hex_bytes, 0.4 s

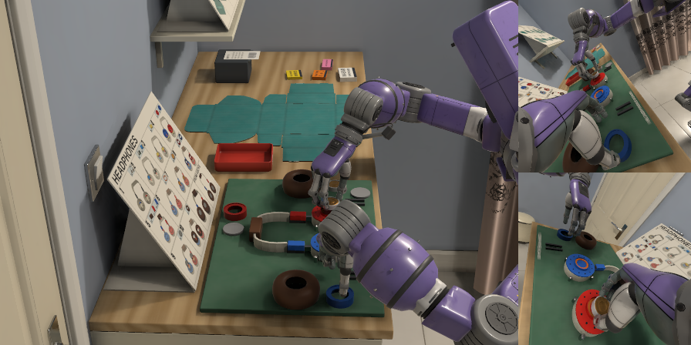R 137 917 1523, -3 100 -3, -76 -4 -65, 33, tips 15 22 124, 24 70 125, 6 71 125, -10 42 56. L 131 923 1243, 0 100 5, 8 5 -100, 66, tips 15 -6 124, 23 -88 126, 6 -87 125, -10 -40 66. Base. Camera 988, -1 48 87, 100 3 0

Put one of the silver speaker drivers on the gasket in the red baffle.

82B829836800800800CE37F480780880C80780D80080080080080C8018108458638008008004E8800800800800800800800800800800800800800800800
